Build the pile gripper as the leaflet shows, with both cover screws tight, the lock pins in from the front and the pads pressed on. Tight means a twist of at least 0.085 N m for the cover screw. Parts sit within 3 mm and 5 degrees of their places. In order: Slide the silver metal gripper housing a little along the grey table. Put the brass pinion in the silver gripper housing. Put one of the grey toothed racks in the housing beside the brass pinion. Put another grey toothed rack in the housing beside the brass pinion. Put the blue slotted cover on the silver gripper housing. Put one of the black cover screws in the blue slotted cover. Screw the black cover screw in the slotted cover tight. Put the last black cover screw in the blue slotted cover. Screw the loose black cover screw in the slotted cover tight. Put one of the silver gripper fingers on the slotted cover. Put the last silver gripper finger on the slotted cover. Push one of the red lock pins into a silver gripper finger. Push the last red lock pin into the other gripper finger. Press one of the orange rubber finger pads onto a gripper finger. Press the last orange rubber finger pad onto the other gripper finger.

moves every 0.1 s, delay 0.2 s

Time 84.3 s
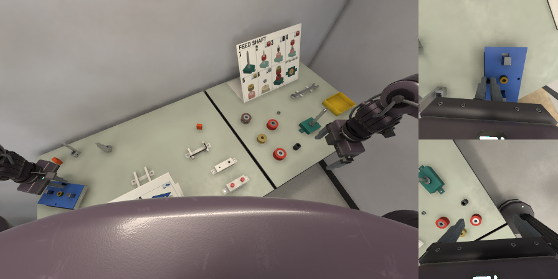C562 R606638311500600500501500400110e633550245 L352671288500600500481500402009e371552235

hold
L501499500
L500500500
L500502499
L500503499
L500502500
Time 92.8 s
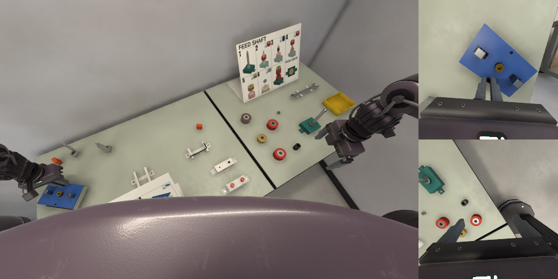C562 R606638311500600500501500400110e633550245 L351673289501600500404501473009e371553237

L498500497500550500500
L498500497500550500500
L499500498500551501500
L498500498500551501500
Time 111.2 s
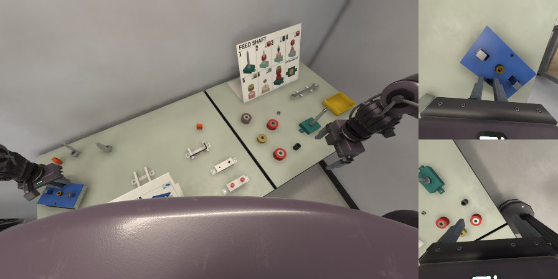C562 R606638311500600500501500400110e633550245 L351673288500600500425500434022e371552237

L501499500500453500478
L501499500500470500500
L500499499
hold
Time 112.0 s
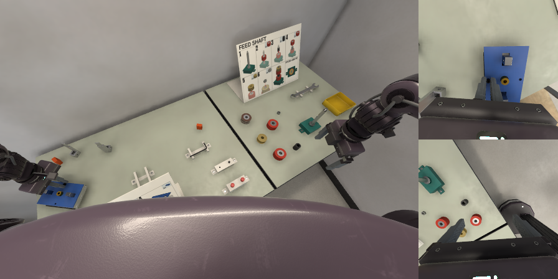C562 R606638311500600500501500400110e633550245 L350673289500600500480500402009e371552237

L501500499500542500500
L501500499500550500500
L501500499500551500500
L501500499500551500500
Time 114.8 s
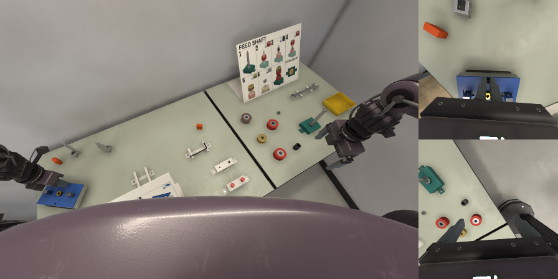C562 R606638311500600500501500400110e633550245 L351673289500600500599500485008e371552238

L501499498500501500514
hold
hold
L501499498500499500500
L500499500500495500500
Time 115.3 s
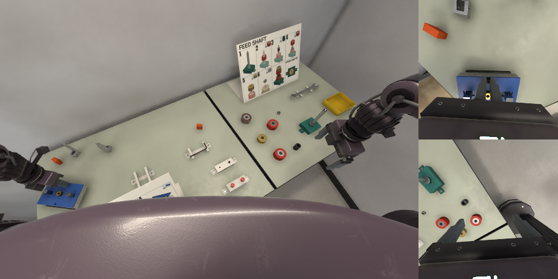C562 R606638311500600500501500400110e633550245 L351673288500600500599500484020e371551237

L500499500500478500500
L500499500500459500500
L500499499500450500500
L500499499500449500500
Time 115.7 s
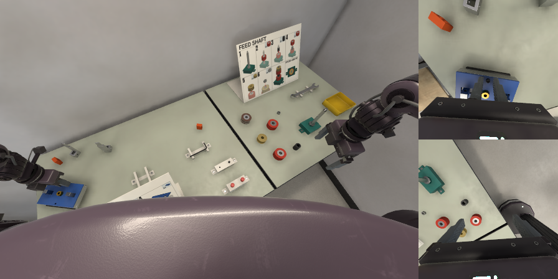C562 R606638311500600500501500400110e633550245 L351673288500600500599500517022e371552238

L500499499500449500500
L501500499500449500500
L501500499500449500500
L501500499500449501500
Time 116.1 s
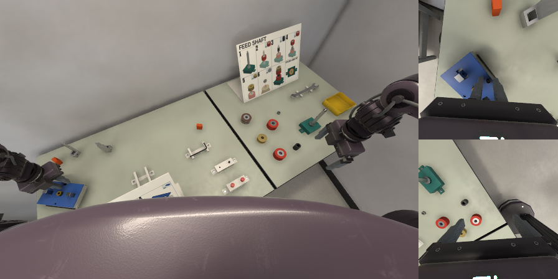C562 R606638311500600500501500400110e633550245 L351673289501600500558500581022e371552238

L500499499500449501500
L500498499500449500500
L500498499500449500500
L500499499500449500500
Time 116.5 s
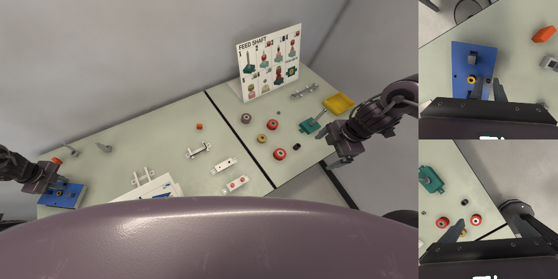C562 R606638311500600500501500400110e633550245 L351673289500600500485500599022e371552238

L501499499500449500500
L501499498500449500500
L500499498500449500500
L500499498500449500500
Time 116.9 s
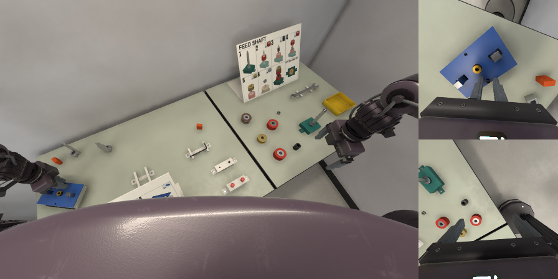C562 R606638311500600500501500400110e633550245 L351673288500600500420500560022e371552238

L501499499500449500500
L501499499500449500500
L501499499500449500500
L501499499500449500500
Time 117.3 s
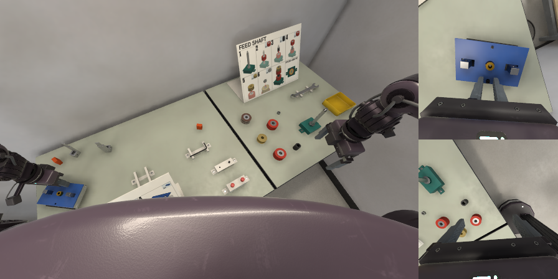C562 R606638311500600500501500400110e633550245 L350673288500600500401500486022e371552238

L501499499500449500500
L501500499501449500500
L501500499501449500500
L501499499500453500478
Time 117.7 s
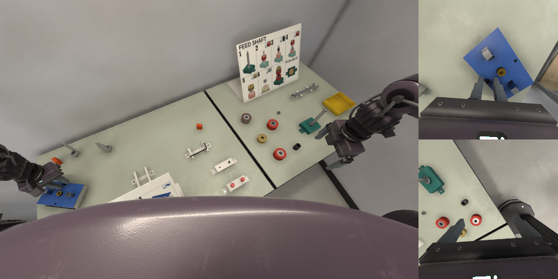C562 R606638311500600500501500400110e633550245 L351673288500600500439500421022e371552237

L500499499500470500500
L500499499500489500500
hold
hold
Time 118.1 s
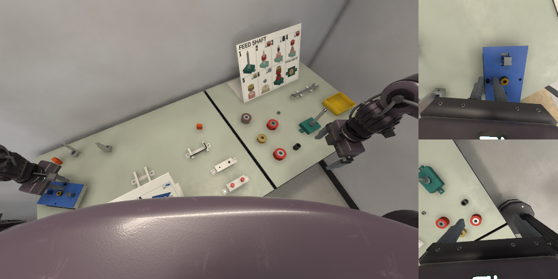C562 R606638311500600500501500400110e633550245 L351673288500600500481500402022e371552238

hold
L500499498500504500500
L500499498500522500500
L500499498500541500500
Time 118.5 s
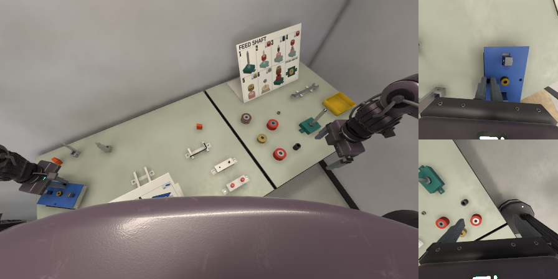C562 R606638311500600500501500400110e633550245 L351673288500600500478500402009e371552237

L500499498500550500500
L500499499500551500500
L500499499500551500500
L501499499500551500500
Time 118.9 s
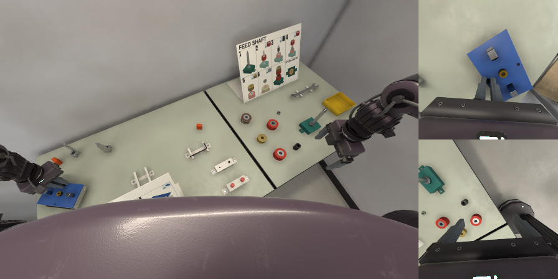C562 R606638311500600500501500400110e633550245 L351673288500600500421500439009e371552237

L501499499501551500500
L501499499501551500500
L501499499500551500500
L501498499500551500500
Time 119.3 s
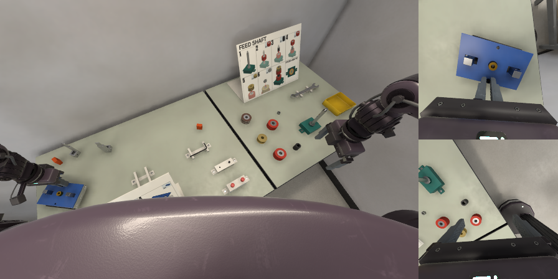C562 R606638311500600500501500400110e633550245 L351673288500600500401500511009e371552238

L501498499500551500500
L501499499500551500500
L501499499500551500500
L501499499500551500500
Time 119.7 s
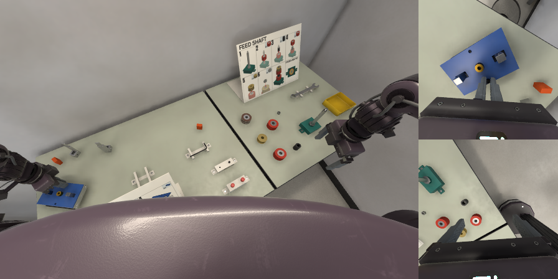C562 R606638311500600500501500400110e633550245 L351673288500600500437500578009e371552238

L501499499500551500500
L501499499501551500500
L501499499501551500500
L501499499500551500500
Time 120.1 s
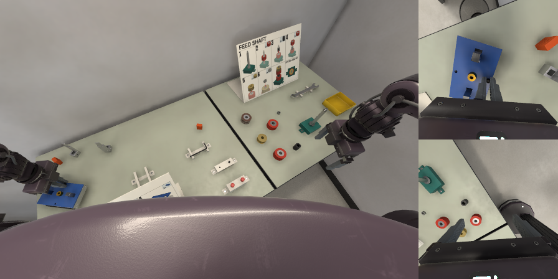C562 R606638311500600500501500400110e633550245 L351673289500600500509500600008e371552238

L501499499500552500500
L501499499500552500500
L500499500500551500500
L500499500501551500500
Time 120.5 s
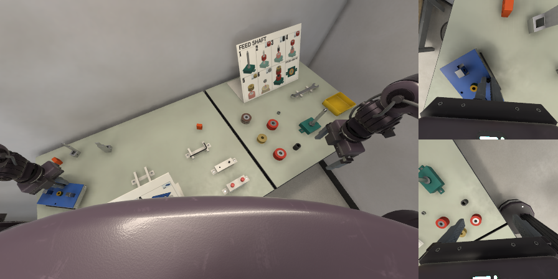C562 R606638311500600500501500400110e633550245 L351673288500600500576500565009e371552238

L500499500501551500500
L501499500500548500500
L501499499500530500500
L501499499500511500500
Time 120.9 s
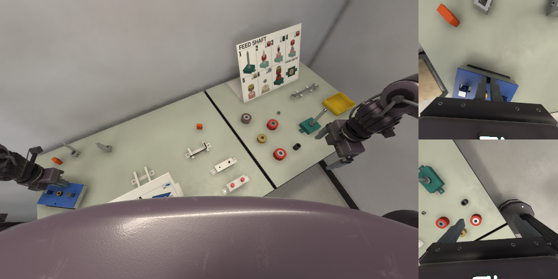C562 R606638311500600500501500400110e633550245 L351673289500600500600500495009e371552238

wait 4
L500499498
hold
hold
L500500498500500500514
hold
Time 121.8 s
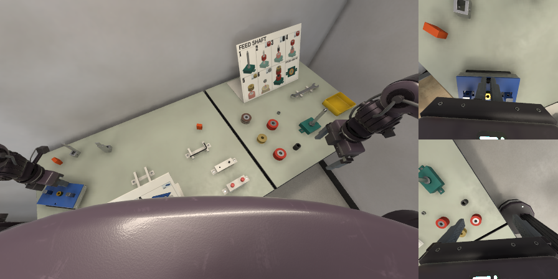C562 R606638311500600500501500400110e633550245 L351673289500600500599500485009e371552238

hold
hold
hold
hold
hold
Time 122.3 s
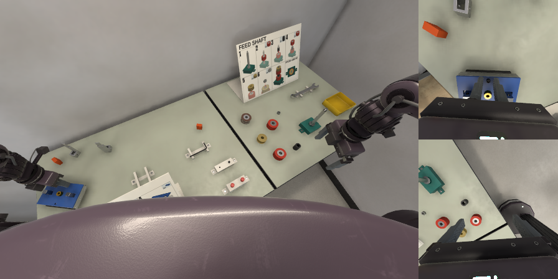C562 R606638311500600500501500400110e633550245 L351673288500600500599500485023e371552238

hold
L501493499
L503488499500499500505
L514488501500494500500
L530491503500488500500
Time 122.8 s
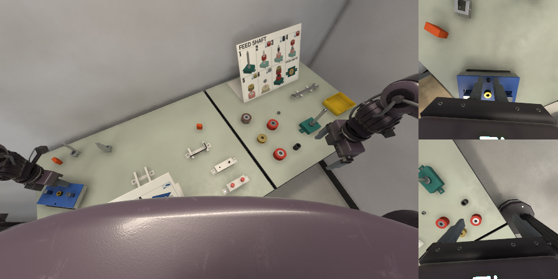C562 R606638311500600500501500400110e633550245 L351671288500600500599500486023e371550238

L547493506500482500500
L558494508500478500500
L561495509500477500500
L560497509500477500500
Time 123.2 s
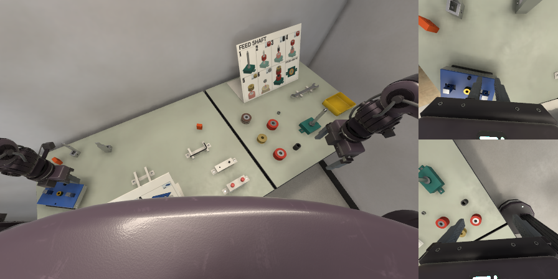C562 R606638311500600500501500400110e633550245 L369668291500600500599500511028e371547237

L559499509500477500500
L558499509500477500500
L558499509500477500500
L558500509500477500500
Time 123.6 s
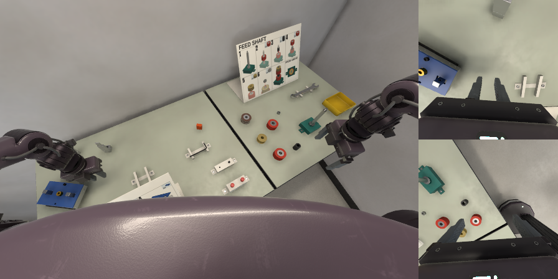C562 R606638311500600500501500400110e633550245 L399667296500600500587500548028e371557239

L559500509500477500500
L560499510500477500500e518547526
L560498510500477499500e521537535
L561498509500477500500e522527542
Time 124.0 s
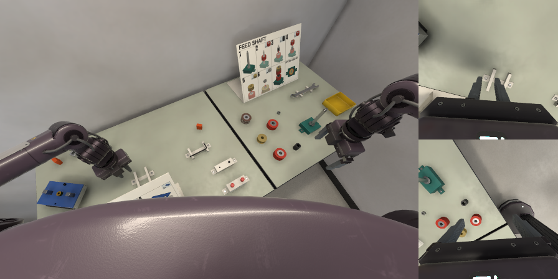C562 R606638311500600500501500400110e633550245 L421667301500600500569500573028e376577247

L560499507500477500500e526519548
L559499507500477500500e529513550
L559500507500476500500e534507553
L560500506500476500500e539503553
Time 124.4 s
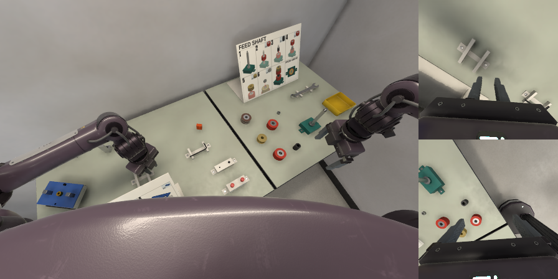C562 R606638311500600500501500400110e633550245 L448667305500600500540500592028e387586266

L559500507500477500500e543500550
L559500508499477499500e548495547
L559501508500476499500e552489544
L560502508500476500500e557484541
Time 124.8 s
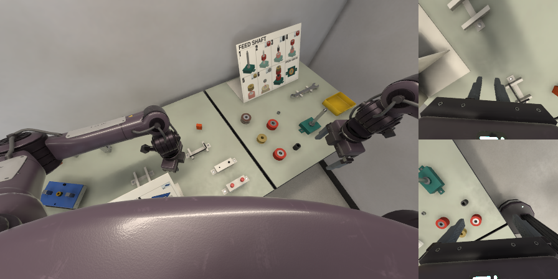C562 R606638310500600500501500400110e632550245 L474667308500600500506500600028e405585288

L559502507500477500500e560481535
L557502506500477499500e560478528
L553503506500477499500e558481519
L550505508500479499500e558485511
